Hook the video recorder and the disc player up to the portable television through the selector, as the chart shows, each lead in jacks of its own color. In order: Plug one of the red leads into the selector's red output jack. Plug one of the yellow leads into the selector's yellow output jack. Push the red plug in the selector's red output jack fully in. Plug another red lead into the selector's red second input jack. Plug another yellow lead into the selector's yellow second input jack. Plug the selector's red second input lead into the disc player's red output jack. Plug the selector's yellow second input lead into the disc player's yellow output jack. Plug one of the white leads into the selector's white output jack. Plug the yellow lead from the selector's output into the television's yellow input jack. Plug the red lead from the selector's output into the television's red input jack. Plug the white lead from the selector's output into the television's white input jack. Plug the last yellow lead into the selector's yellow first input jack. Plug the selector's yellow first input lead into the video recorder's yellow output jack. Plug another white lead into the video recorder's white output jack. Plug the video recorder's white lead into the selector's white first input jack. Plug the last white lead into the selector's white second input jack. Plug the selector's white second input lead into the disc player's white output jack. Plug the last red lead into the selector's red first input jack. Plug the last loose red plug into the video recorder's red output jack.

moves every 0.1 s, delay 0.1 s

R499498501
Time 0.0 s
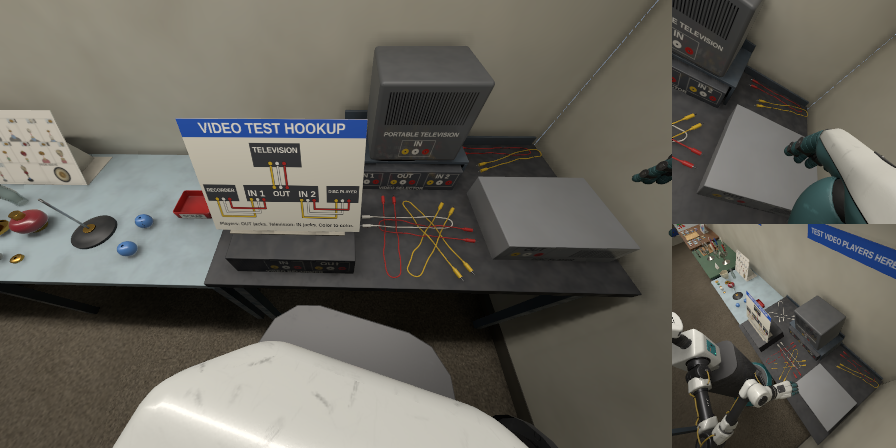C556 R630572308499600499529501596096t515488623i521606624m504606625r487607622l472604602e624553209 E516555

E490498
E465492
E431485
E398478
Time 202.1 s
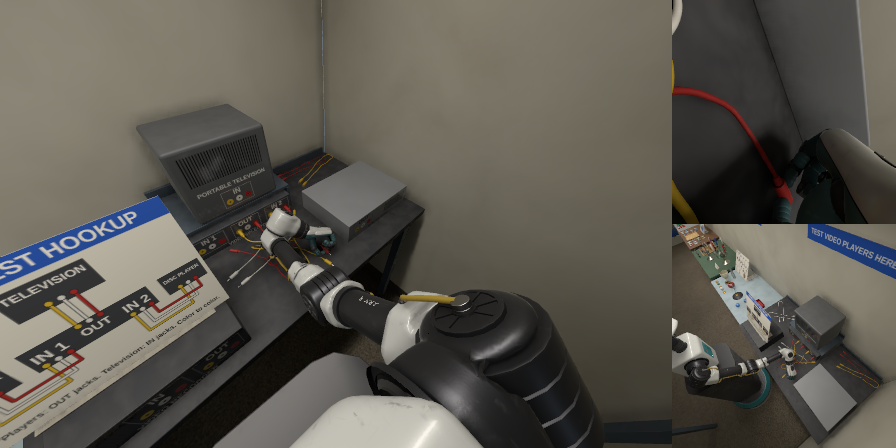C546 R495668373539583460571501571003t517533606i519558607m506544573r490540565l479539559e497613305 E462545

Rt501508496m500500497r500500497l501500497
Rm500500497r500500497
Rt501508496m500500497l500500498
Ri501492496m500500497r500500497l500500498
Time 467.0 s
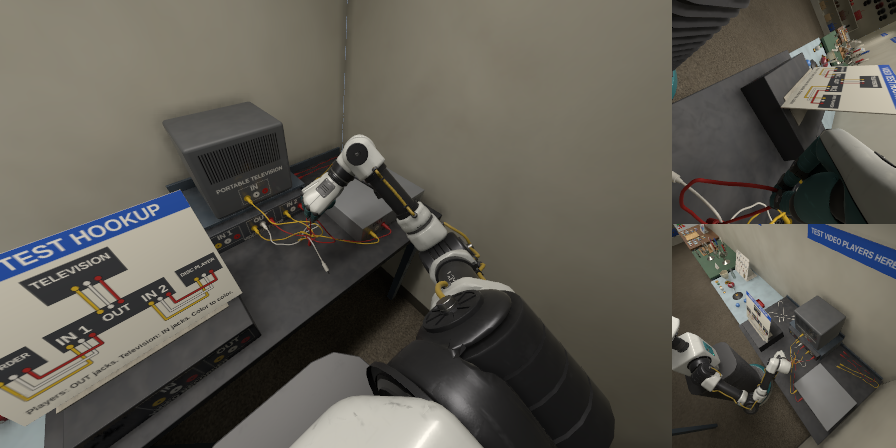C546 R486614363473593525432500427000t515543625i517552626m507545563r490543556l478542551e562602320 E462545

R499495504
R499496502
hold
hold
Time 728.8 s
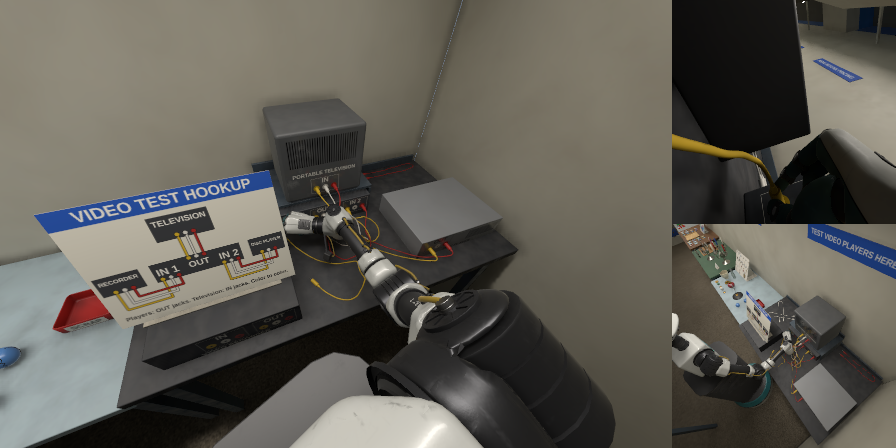C546 R453656390438561549422446468001t515535624i517558625m506545563r490543556l478542551e537621307 E462545

Rt500496500i500504500
hold
Ri500503500m500500501
Rt500498500i499502500m500501504r500499502l501498503
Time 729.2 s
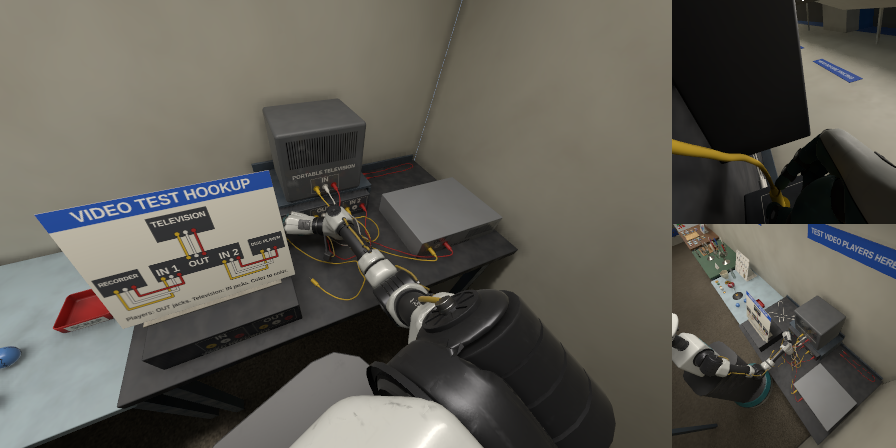C546 R453656390438561548422446468007t515532624i517561625m506545563r490543556l478542551e537621308 E462545

Ri499502500m500498507r500498506l501498506
Rm500499504r500499504
Rt500499500i499501500m500498505r501497504l500500502
Rm500499504r500498504l500500502
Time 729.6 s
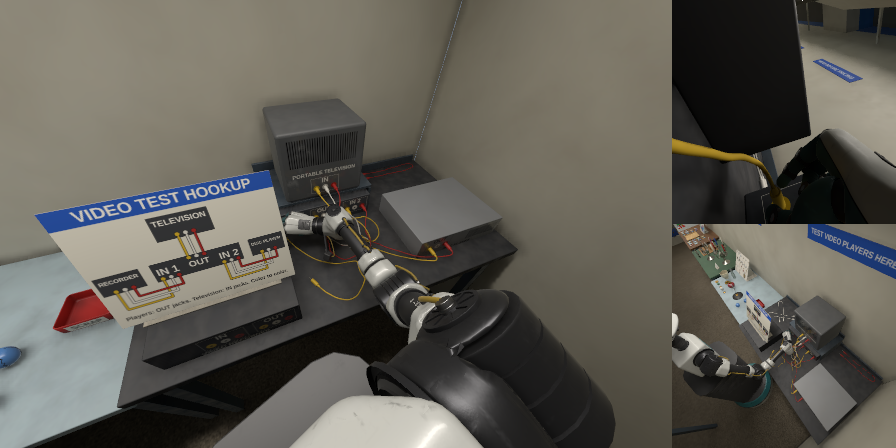C546 R453656390438562548422446468009t515530624i516564625m506544569r490541561l479539556e537621308 E462545

Rr500499503
Rm500500502r500500502l500500502
R501497498m500501502r500501502l500500502
R504493497500500499500
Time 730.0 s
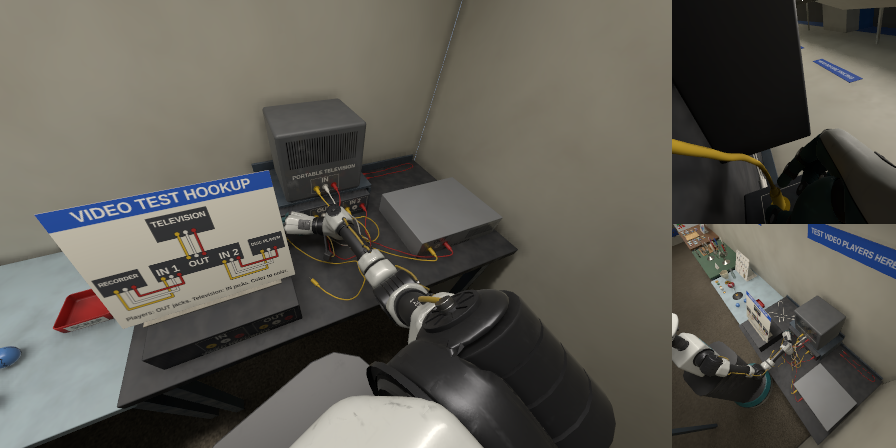C546 R453656390438561548422446468010t515529624i515565625m507542573r490539565l479539558e537621308 E462545

R509488495501499497500
R515484493502498494500
R520482491503497491500
R524482490503497488500
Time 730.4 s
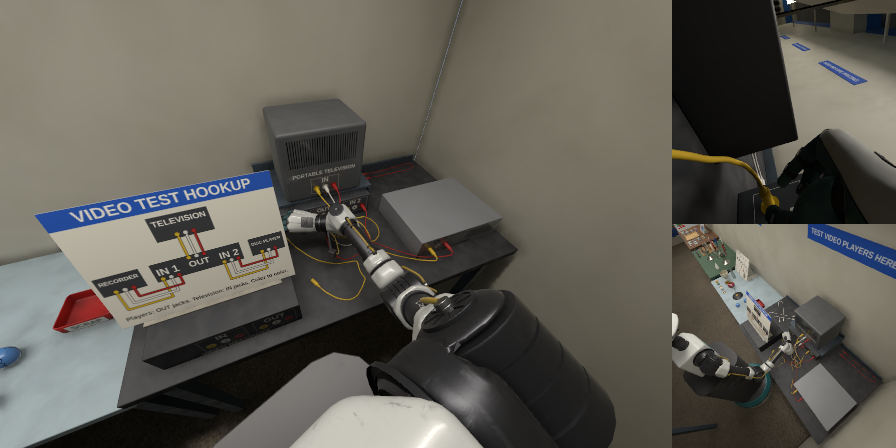C546 R457652388440564548420451466010t515529624i515565625m507543574r490540566l478539560e542621306 E462545

R527482488504496486500
R528484484504495485500
R527487480504494485500
R525489477504494485500
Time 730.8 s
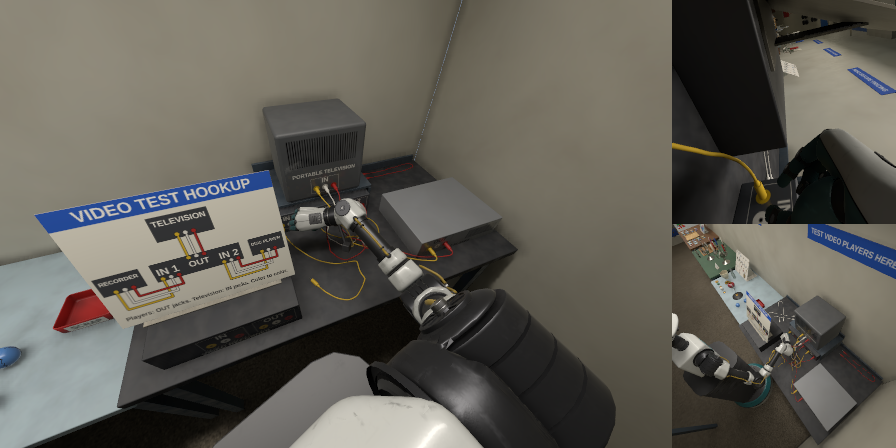C546 R468646383451572549414469459010t515529624i515565625m507543574r490540566l478539560e553620305 E462545

R524491477504494486500
R520492478504494487500
R517493481503495489500
R512495485502496492500
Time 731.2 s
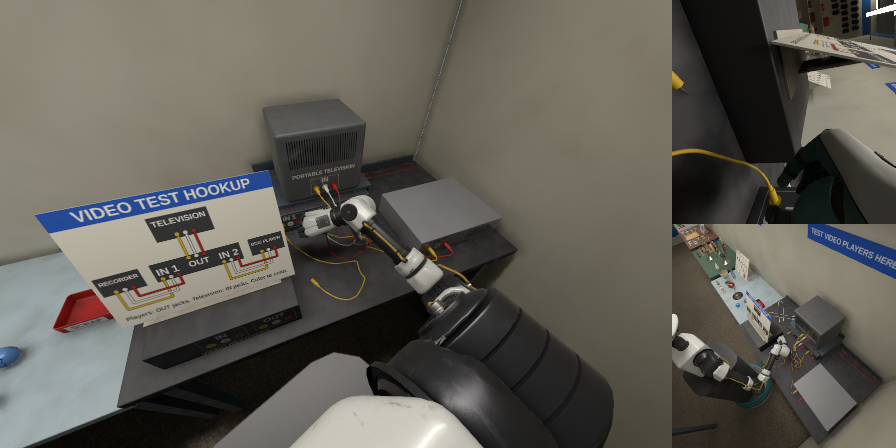C546 R478643375461577550414488451010t515529624i515565625m507543574r490540566l478539560e564617303 E462545

R509496490501497494500
R505498494
hold
hold
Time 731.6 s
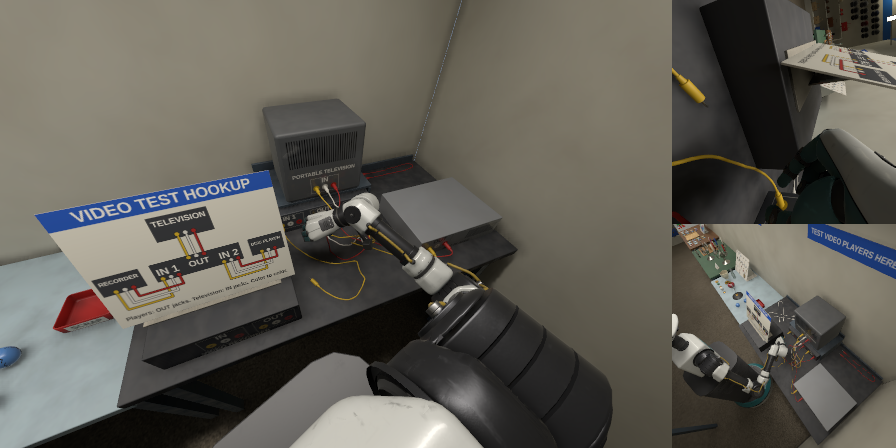C546 R482643371465579549415495448010t515529624i515565625m507543574r490540566l478539560e568615302 E462545

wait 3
R499499500
hold
hold
R499498499
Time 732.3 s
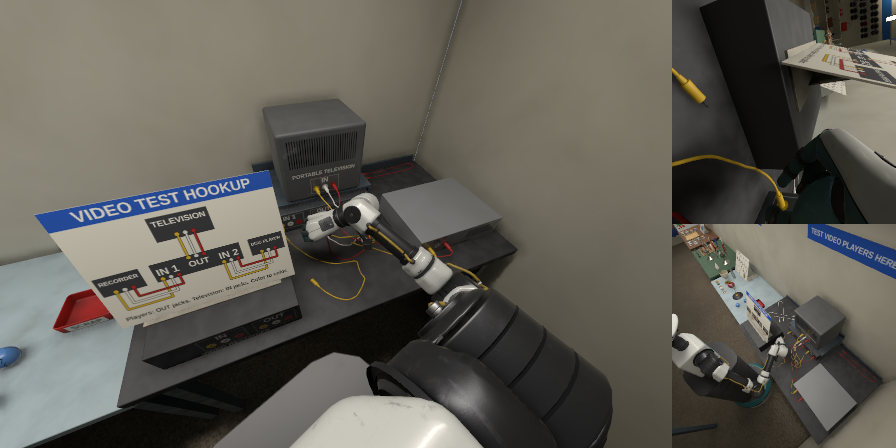C546 R481643372465579549415494448010t515529624i515565625m507543574r490540566l478539560e568615302 E462545

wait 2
R500501491501498499500
R502503482501497498500
R504507470502495498500
R506509463502493498500
R508511457502492498500
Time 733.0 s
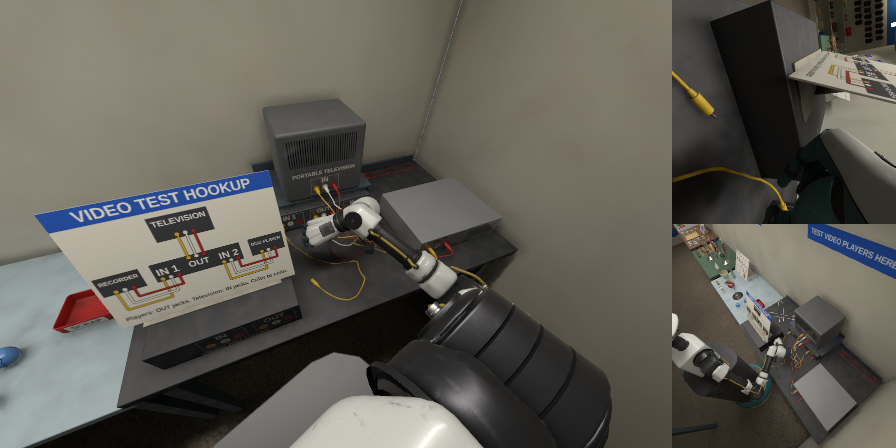C546 R482644366464579549417497445010t515529624i515565625m507543574r490540566l478539560e572615299 E462545

R509510458502492498500
R507508467501494498500
R504505478
R501502490500498499500
